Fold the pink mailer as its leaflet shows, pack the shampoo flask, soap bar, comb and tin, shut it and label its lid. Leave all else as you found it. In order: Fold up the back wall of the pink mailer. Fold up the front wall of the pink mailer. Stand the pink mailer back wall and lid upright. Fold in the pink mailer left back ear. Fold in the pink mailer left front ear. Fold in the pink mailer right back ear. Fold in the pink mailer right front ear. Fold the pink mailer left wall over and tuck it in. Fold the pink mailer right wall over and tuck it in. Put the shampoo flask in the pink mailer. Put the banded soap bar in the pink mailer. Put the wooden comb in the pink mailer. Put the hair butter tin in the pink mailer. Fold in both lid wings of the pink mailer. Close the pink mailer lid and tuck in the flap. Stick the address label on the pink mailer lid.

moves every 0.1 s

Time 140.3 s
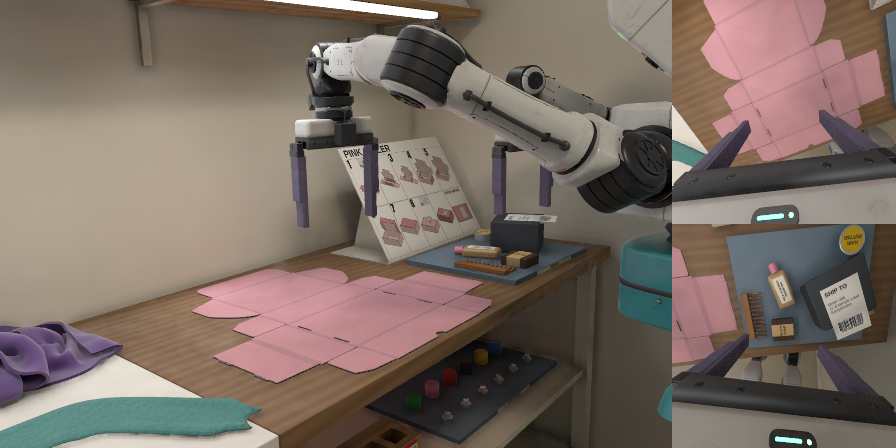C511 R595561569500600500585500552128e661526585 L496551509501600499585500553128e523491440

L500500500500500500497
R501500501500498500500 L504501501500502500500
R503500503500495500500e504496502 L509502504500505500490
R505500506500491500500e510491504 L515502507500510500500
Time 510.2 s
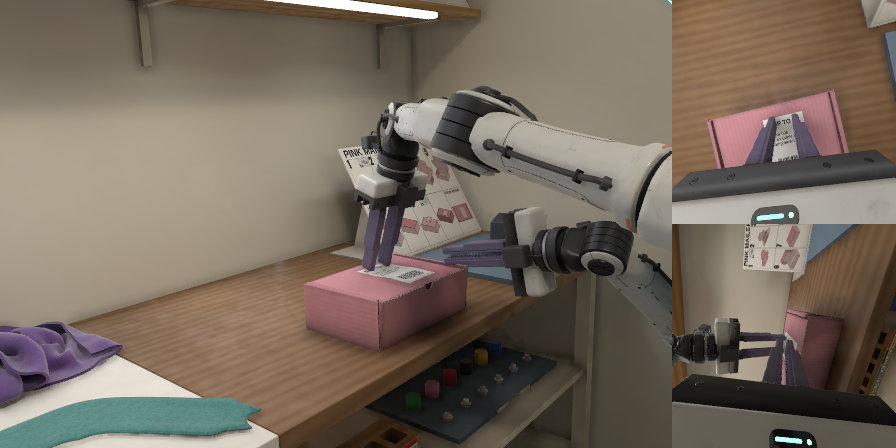C511 R543566500431519570514598488006e645602467 L512574514482596521575500566030e536511425

R523494517500494501512e531498522
R523494517501494501500
R521495515501495500500
R516496511501497500500
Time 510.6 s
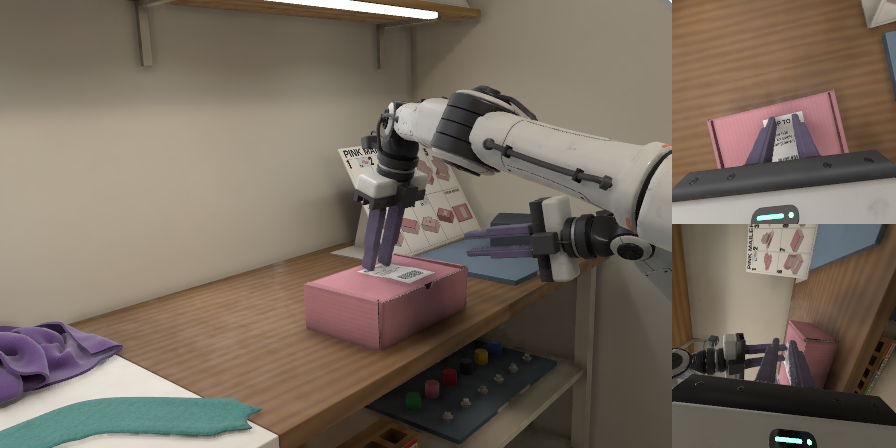C511 R552564506425518564514598490018e659601477 L512574514482596521575500566030e536511425

R510497508500498500500
R505499504500499500500e508497508
R501500502500500500505
R499500501
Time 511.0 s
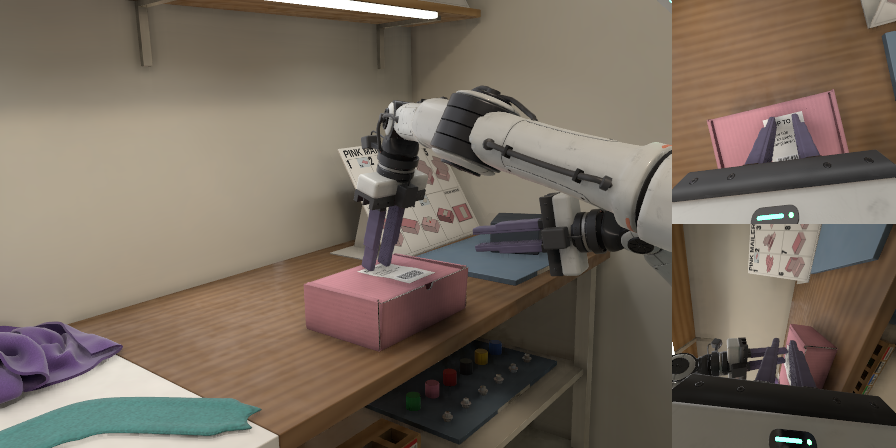C511 R556562508424517562514599490018e663599480 L512574514482596521575500566030e536511425

hold
hold
R499501500500500500497
hold
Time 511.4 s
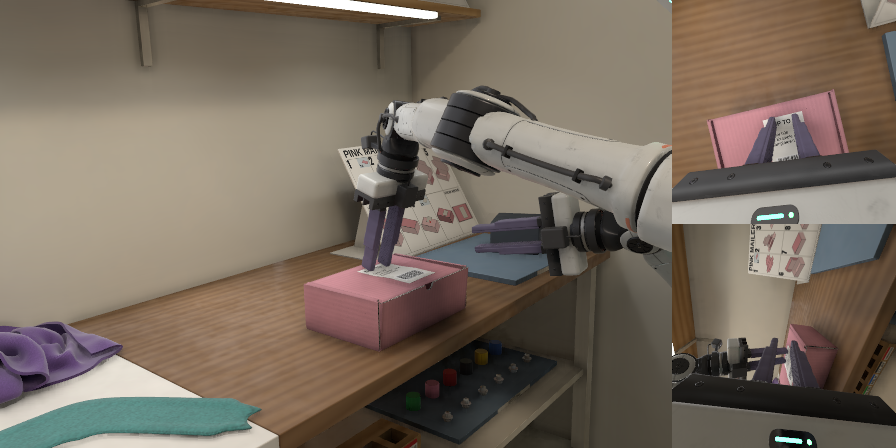C511 R556562508424517562514599490023e663599480 L512574514482596521575500566030e536511425

hold
R500501501500500500507
L500505500
hold
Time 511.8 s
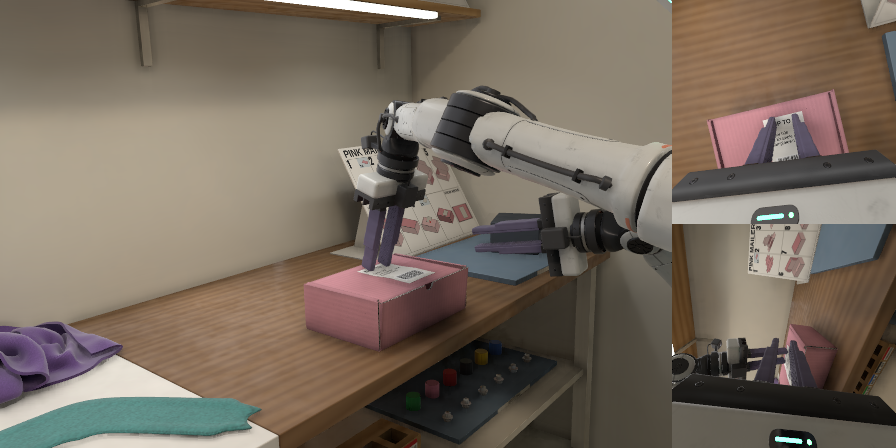C511 R556562509424517562514599490020e663599480 L512574514482596521575500566030e536511425

L500504500
L501504499
L502504498
L504504496
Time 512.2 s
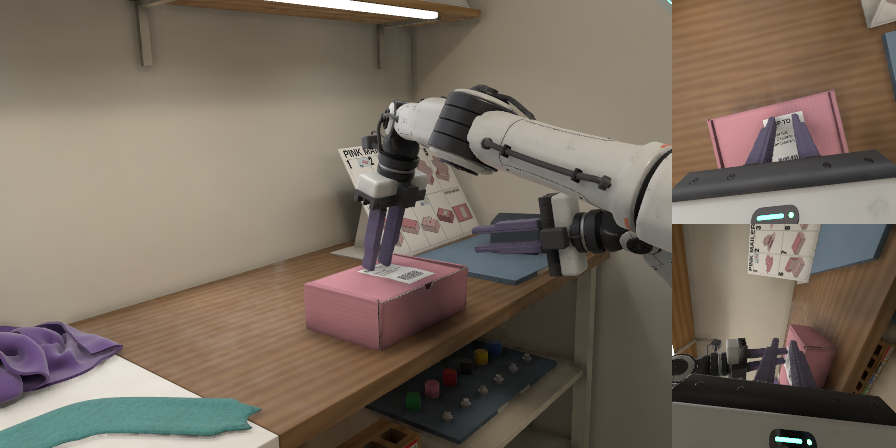C511 R556562509424517562514599490020e663599480 L512574513481596521575500566030e535510424

L505504495
L505503495
L505503496
L505503496
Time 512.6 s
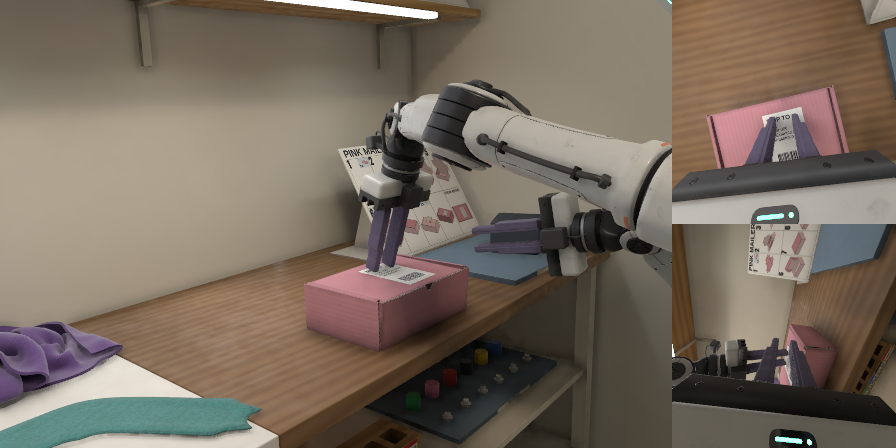C511 R556562509424517562514599490020e663599480 L514574512481596521575500566030e533509422

hold
L502503498
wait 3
L501504499
L501505499
L502505498
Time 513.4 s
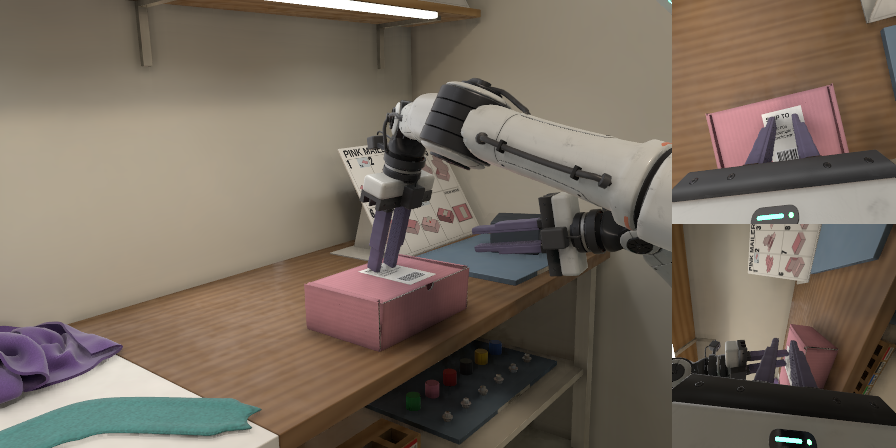C511 R556562509424517562514599490020e663599480 L514574511481596521575500566030e532508422

L503505497
L504505496
L506506495
L506506495
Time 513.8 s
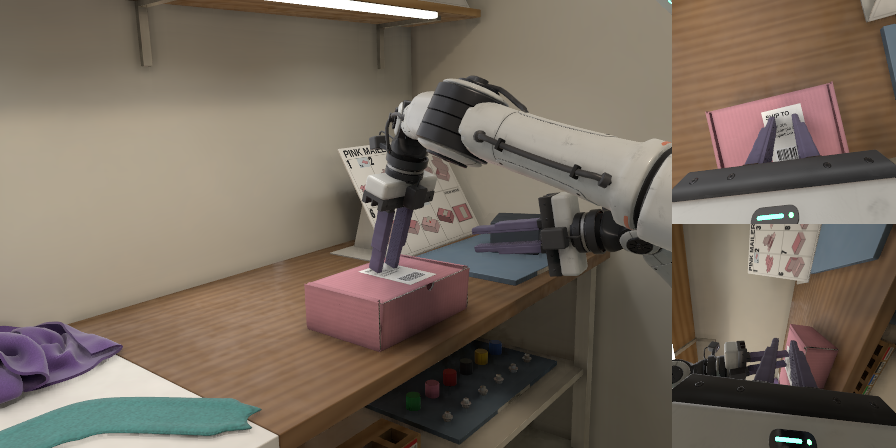C511 R556562509424517562514599490020e663599480 L515574511481596521575500566030e531507420

L506505494
L506505495
L506505495
L507506494
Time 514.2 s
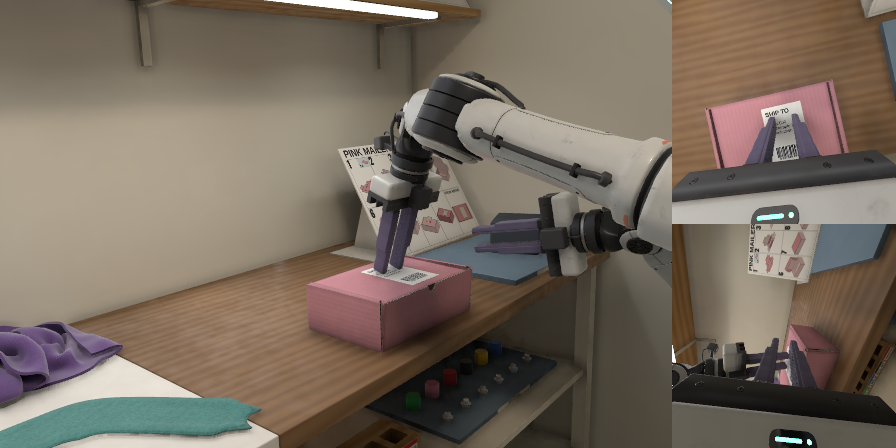C511 R556562509424517562514599490020e663599480 L517574509481596521575500566030e530506419

L506506494
L506505495
L506505495
L506506495
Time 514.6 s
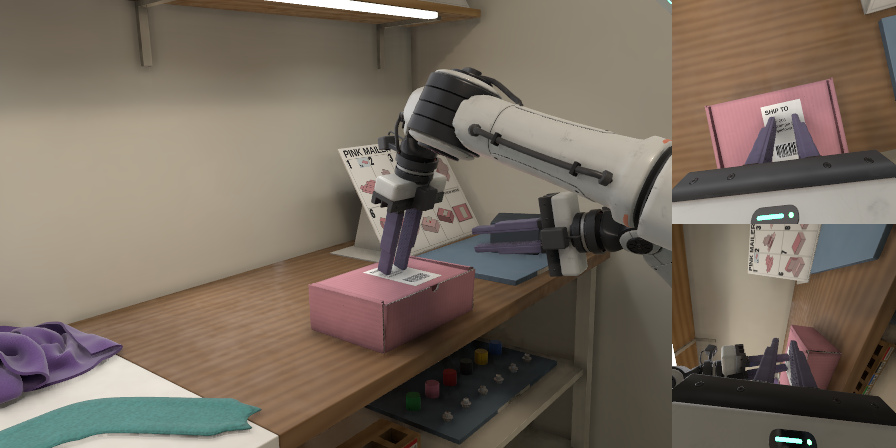C511 R556562509424517562514599490020e663599480 L519574507481596521575500566030e528505417

L506506495
L506505494
L506505494
L505506495
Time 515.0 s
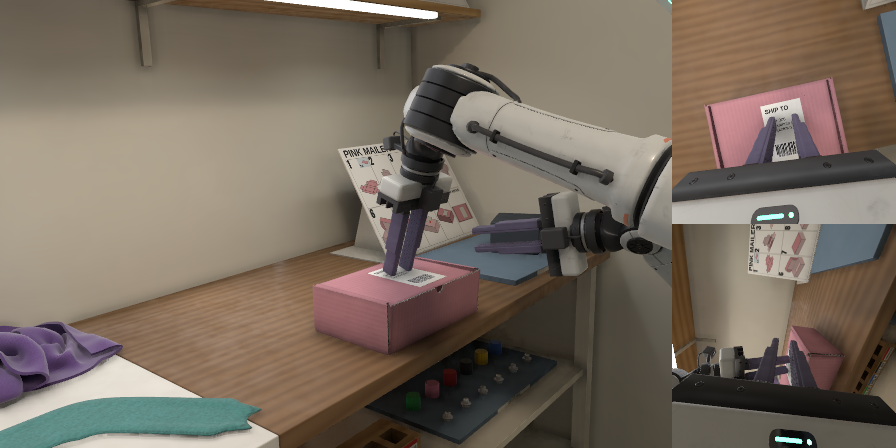C511 R556562509424517562514599490020e663599480 L521574505481596521575500566030e527504415

L506506495
L507506494
L506505494
L506505494
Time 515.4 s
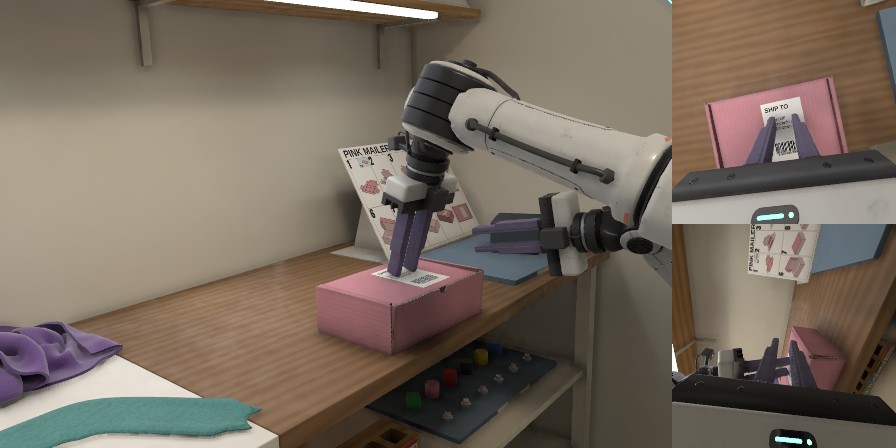C511 R556562509424517562514599490020e663599480 L523574503481596522575500566030e526503414

L506505495
L506505495
L506505495
L506506494
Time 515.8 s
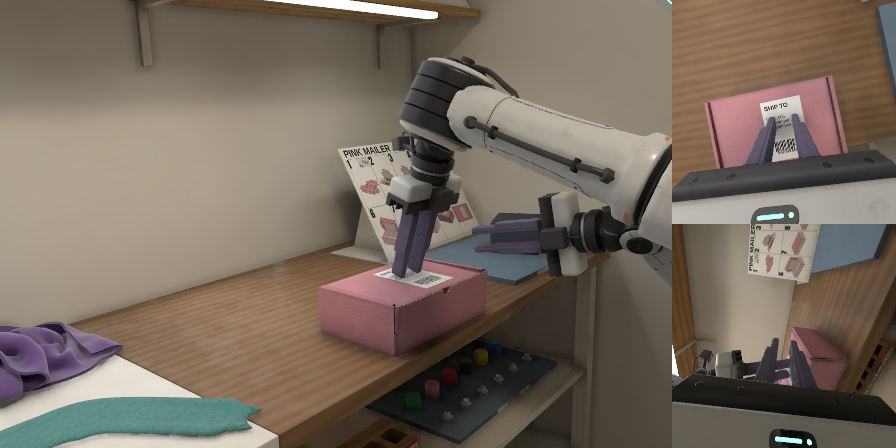C511 R556562509424517562514599490020e663599480 L525574502481596521575500566030e526502413

L506506494
L506506494
L505506495
L506506495
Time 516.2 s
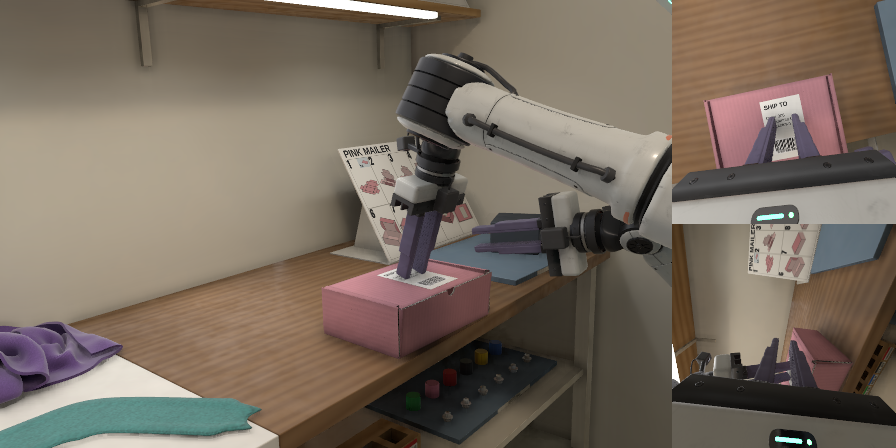C511 R556562509424517562514599490020e663599480 L526574500481596522575500566030e525501412

L506506495
L504506496
hold
L502505498
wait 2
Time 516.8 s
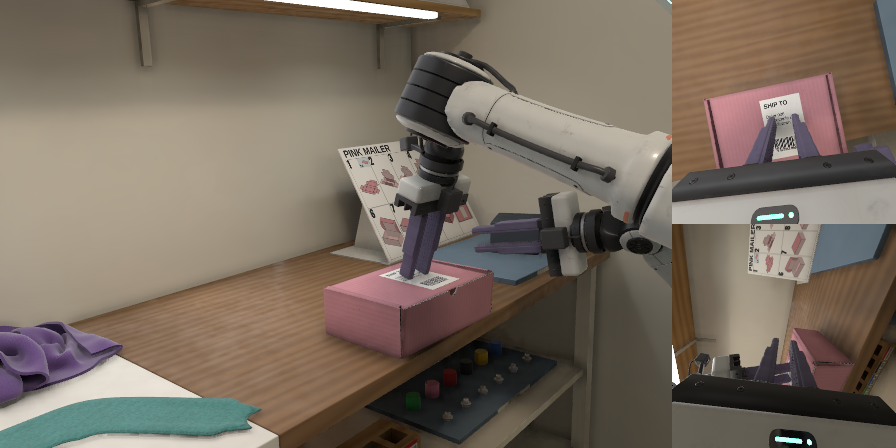C511 R556562509424517562514599490020e663599480 L527574499481596521575500566030e525501411

hold
hold
L501505498
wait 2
R497502495500500501496
R495504489500500501489
R493505482500499501500
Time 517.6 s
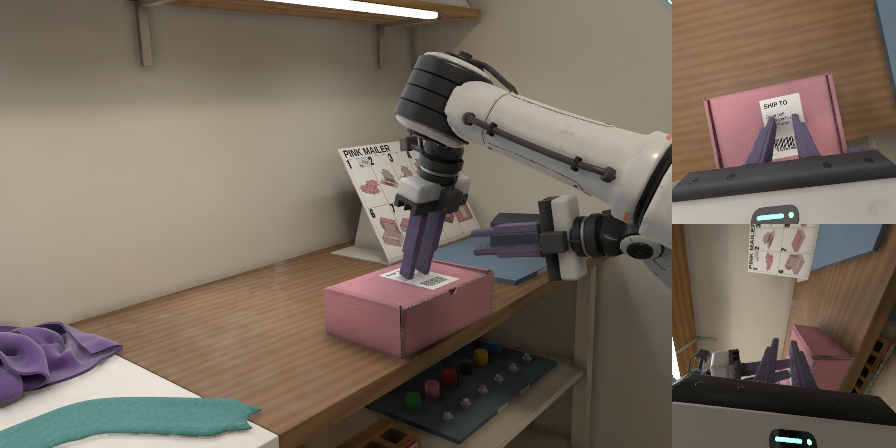C511 R555563505423516562513599490016e663600477 L527574499481596521575500566030e524501411

R491507477500499502486
R492508475500498502500e500505484
R493507474500497502495
R496507472500496501500
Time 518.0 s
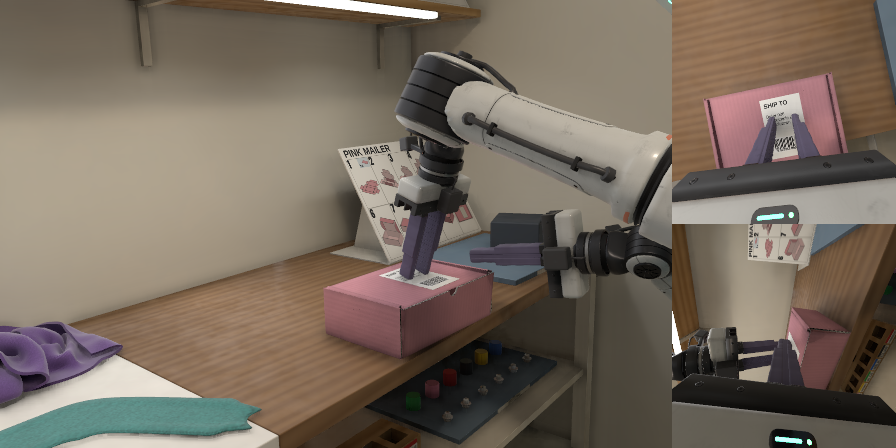C511 R551566494421514559511599491000e662603470 L527574499481596521575500566030e524501411

R497508472500495500500e507501492
R497509474500494500500
R496511476500494500500e507499504
R494513480500494499500
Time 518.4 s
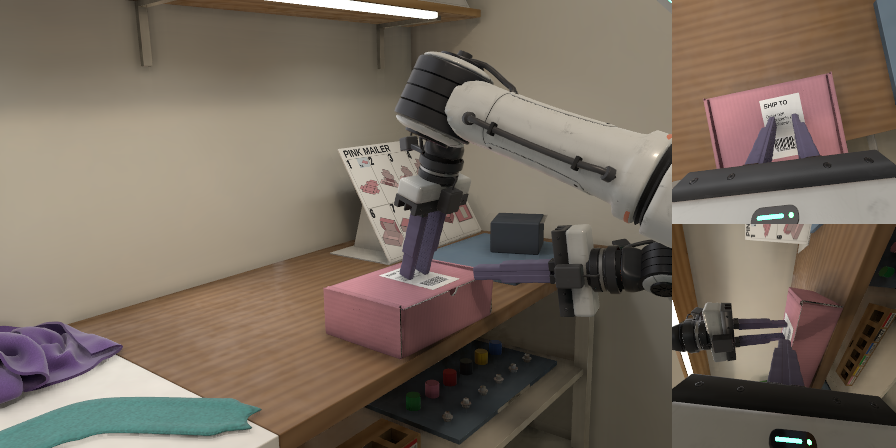C511 R550570484417514554511599492000e665603468 L527574499481596521575500566030e524501411

R491516486499494498500
R490519489499494498500
R489519490499495499500e504498506
R490516493499496499500
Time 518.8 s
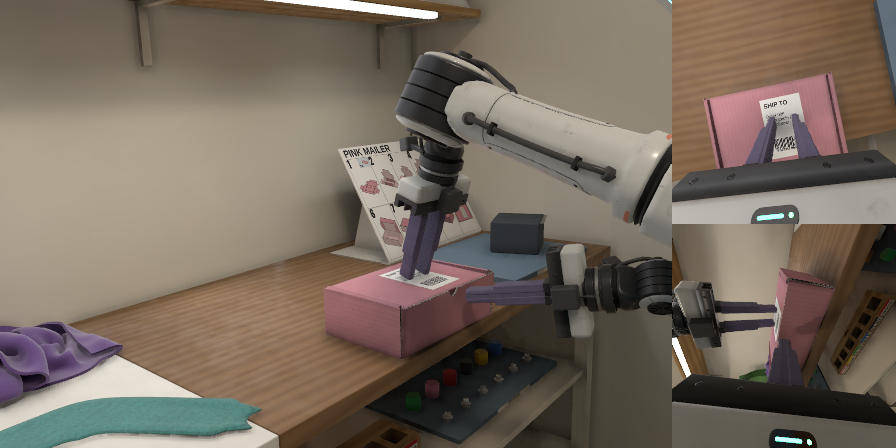C511 R545578478413516546514599492000e667602470 L527574499481596521575500566030e524501411

R491511498499497499500
R494506501
R496502503
hold
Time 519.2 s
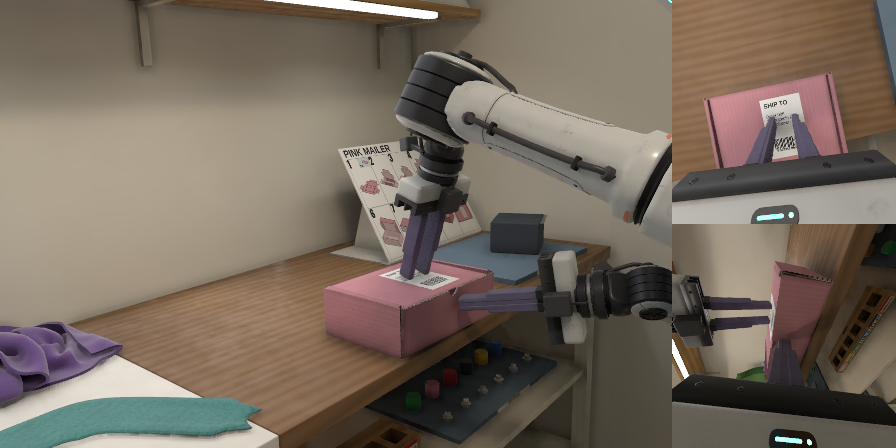C511 R543581478412517544515599491000e666602471 L527574499481596521575500566030e524501411

hold
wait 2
R499501501
R498501502
R497500503
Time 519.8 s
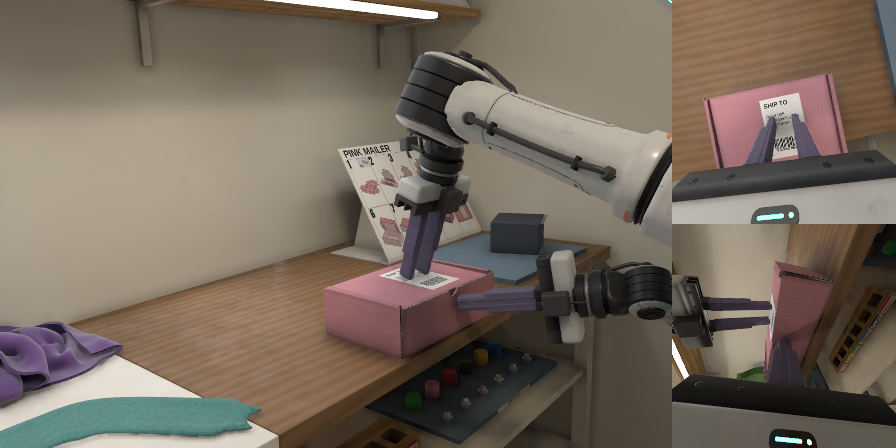C511 R543581479412517544515599491000e666602471 L527574499481596521575500566030e524501411

R496500503
R496500504
R495500504
R495500505
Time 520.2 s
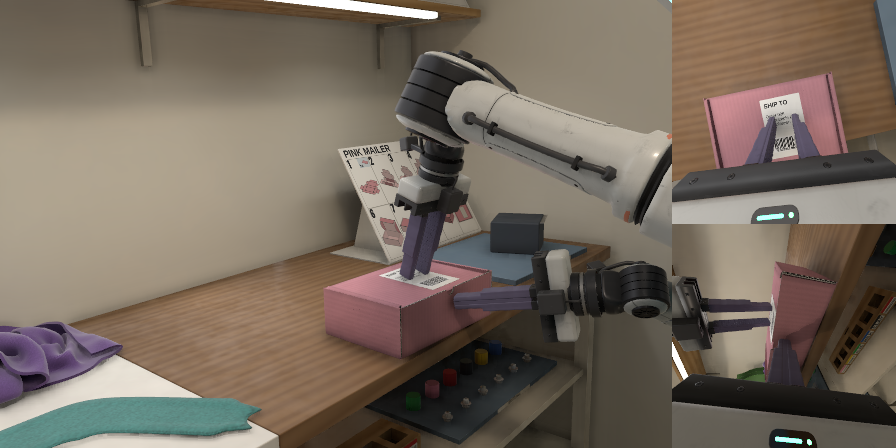C511 R541581480412517544515598491000e665602472 L527574499481596521575500566030e524501411

R495501505
R495501506
R494500506
R494500507
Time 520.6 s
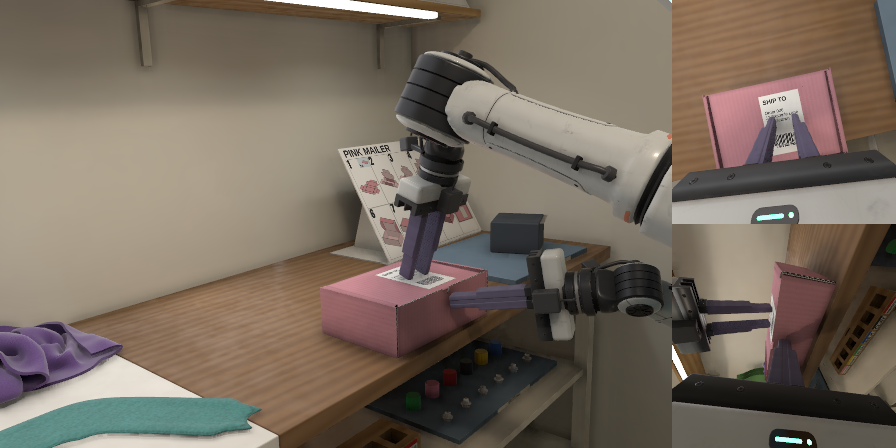C511 R540581481412517544515598491000e664602473 L527574499481596521575500566030e524501411

R495500507
R496500506
R496500505
hold
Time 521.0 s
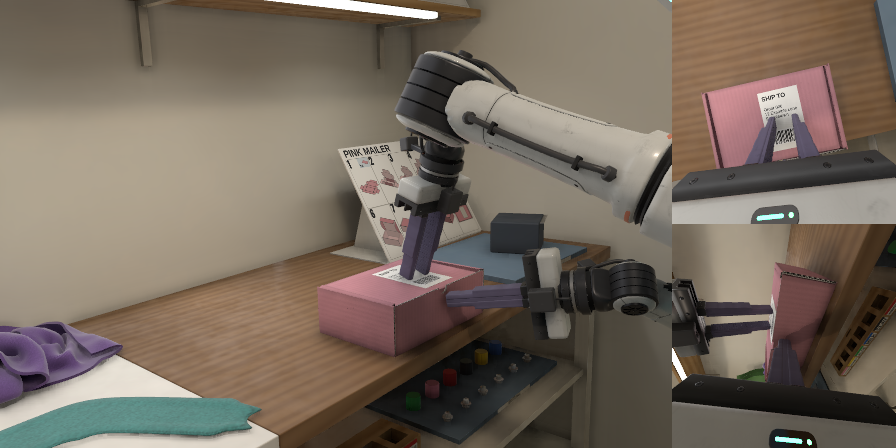C511 R539580482412517544515598491000e663601473 L527574499481596522575500566030e524501411

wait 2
R497501503 L502505499
R496501504
R495501505e496498507
R494500506 L501505499
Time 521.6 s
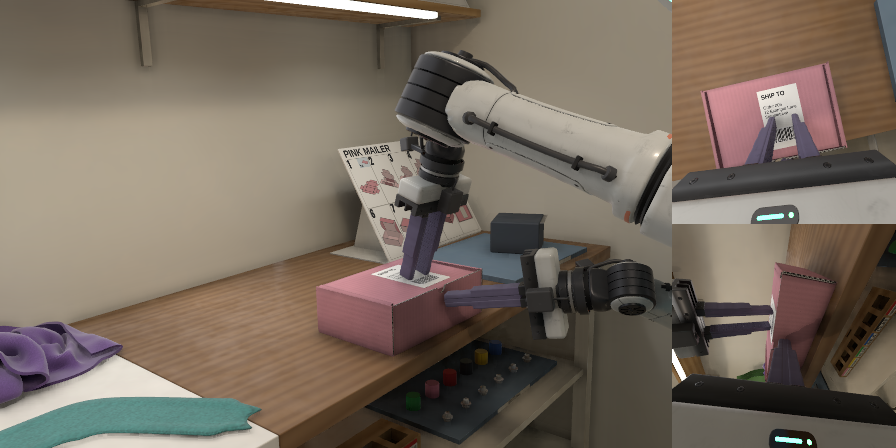C511 R538581483412517544515599491000e662601474 L527574499481596521575500566030e524501411

R495501506
R495501506
R495501506
R494501507 L501505499
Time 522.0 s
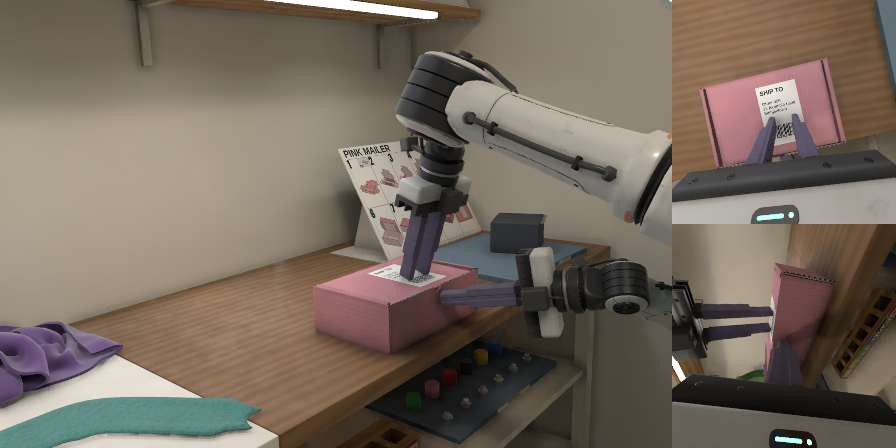C511 R537581484412517544515599491000e661601475 L527574499481596522575500566030e524501411

R494501506
R494501506
R494501506
R495500506
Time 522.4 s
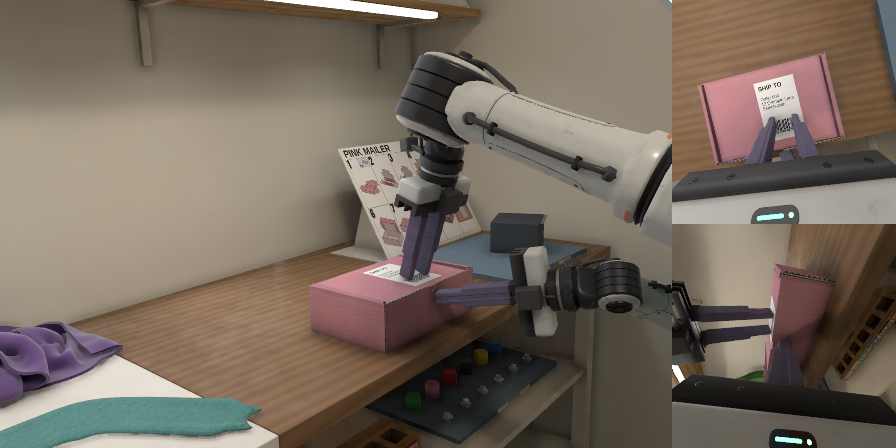C511 R535581486412517544515599491000e660601476 L527574499481596521575500566030e524501411

R495500506
R494500506 L502505499
R494500506
R495500505
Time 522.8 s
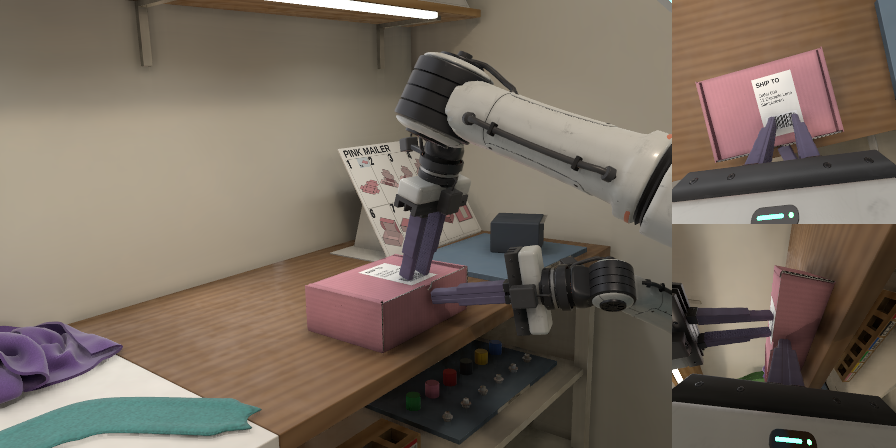C511 R534581488412517544515598491000e658600477 L527574499481596521575500566030e524501411

R496500505
R496501505 L501505499
hold
hold
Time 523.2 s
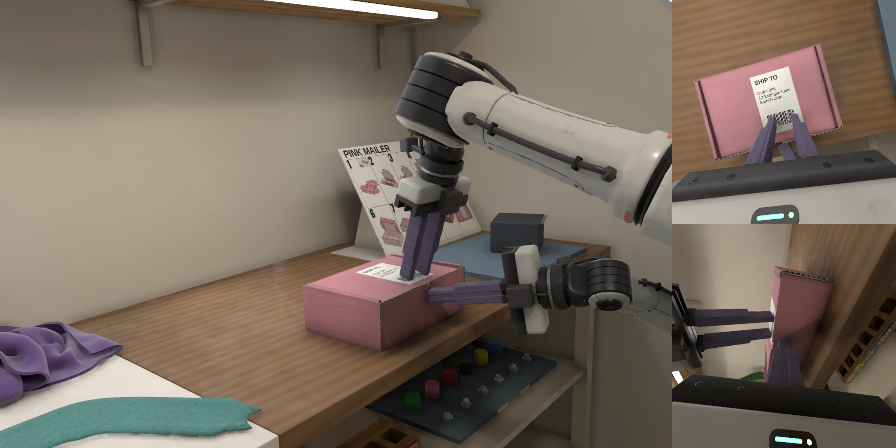C511 R533581488412517544515599491000e658600477 L527574499481596521575500566030e524501411

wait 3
R501500500 L501498499
R504500497 L501490498499501499503
R509499493 L499478496500502500500
R513498490500500500514e510501499 L497472493500502500514
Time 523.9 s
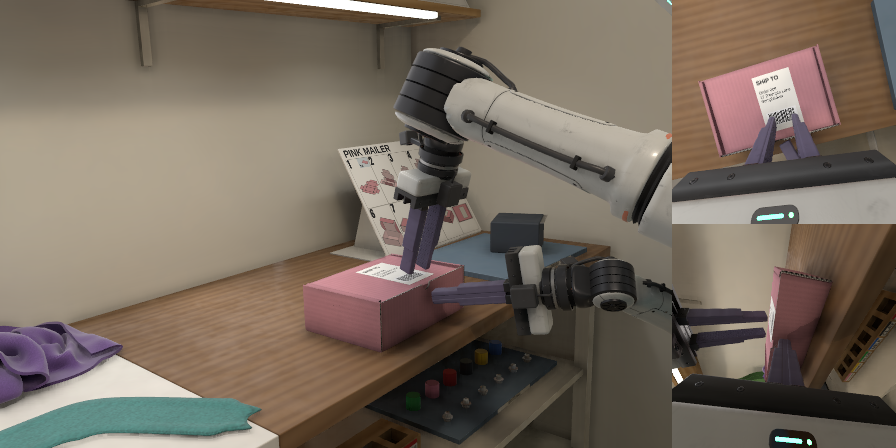C511 R534581487412517544515598491000e659601476 L528571498482596521576500565030e524499410

R514498491500500500509 L492472487
R512499492500500500522 L488475483500501500524
R511499493 L487476480
R511499494500500500527 L487477479500500500509e493486478
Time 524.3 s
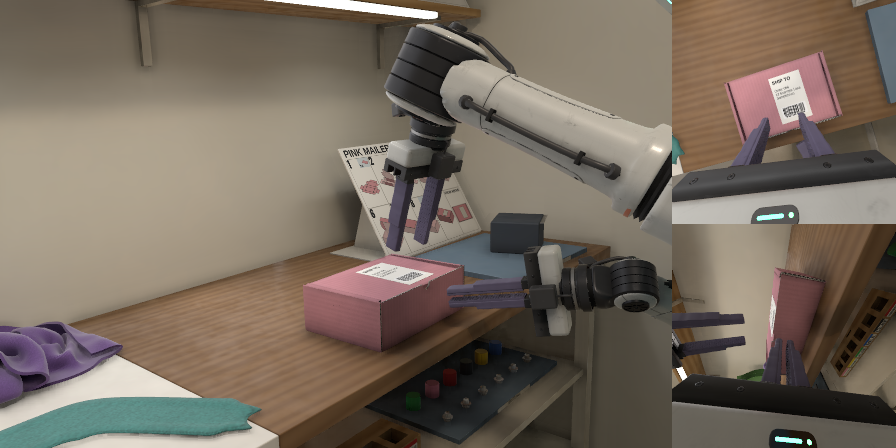C511 R540580483412517544515598491014e664601475 L523558491482596521577500563054e521494402

R511498495 L486479478
R511499495500500500515 L485481477500500500507
R510499495 L483484476
R510498496501500500513 L482486475499500500507
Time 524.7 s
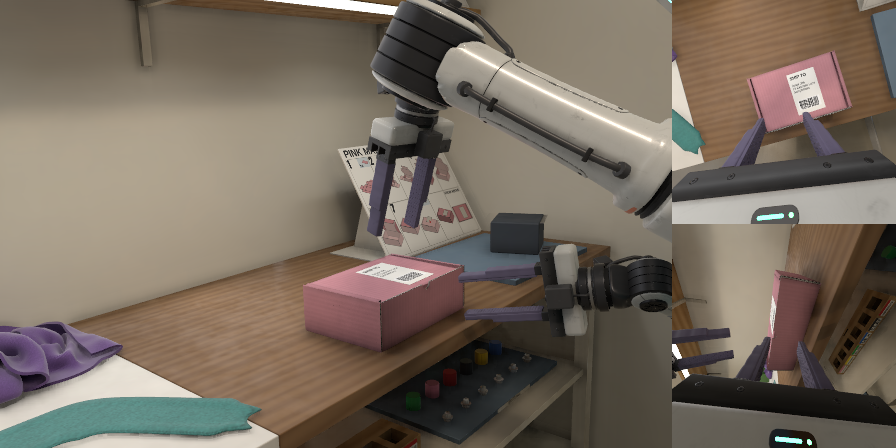C511 R545579481412517544515598491050e668601473 L516549481482596522577500563070e517490391

R510497495 L483486474
R509498495500500500507 L484487475500499500503e494495476
R508499496 L486490480500499500500
R506499498 L490493486
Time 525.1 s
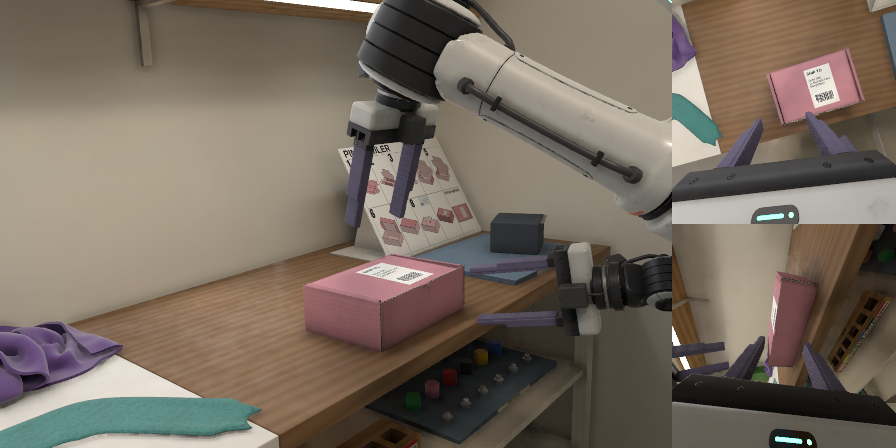C511 R549578479412517544515599492070e672601472 L510544471482596522577500564080e514489381

Re500500503 L495497493
hold
hold
hold
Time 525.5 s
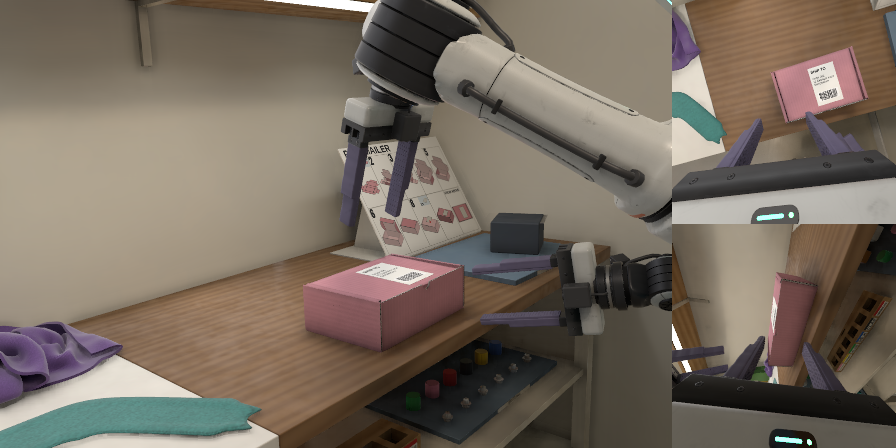C511 R550578479412517544515599492070e672601473 L508543469482596521577500564080e513489379

L500500500
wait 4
R500500499 L501500500
hold
hold
hold
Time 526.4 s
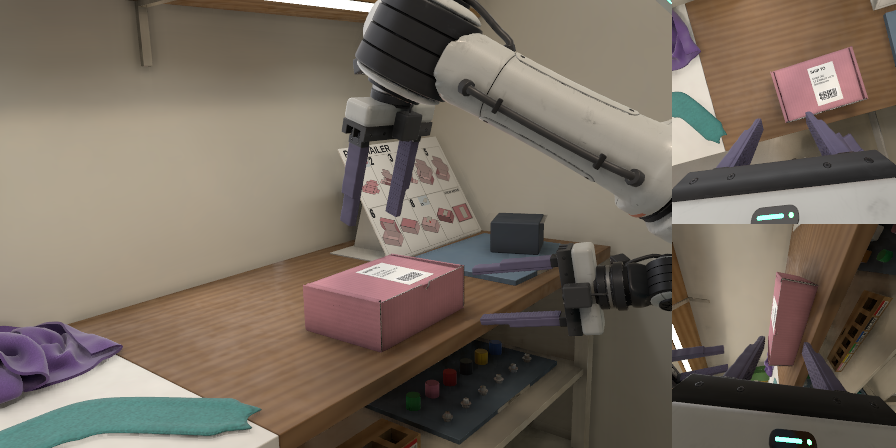C511 R550578478412517544515599492070e672601473 L508543469482596521577500564080e513489379

hold
hold
hold
hold
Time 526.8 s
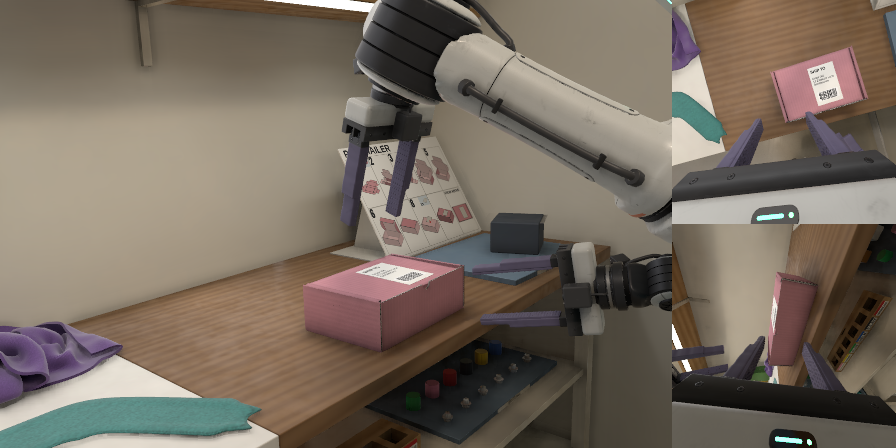C511 R550578478412517544515599492070e672601473 L508543469482596521577500564080e513489379

done
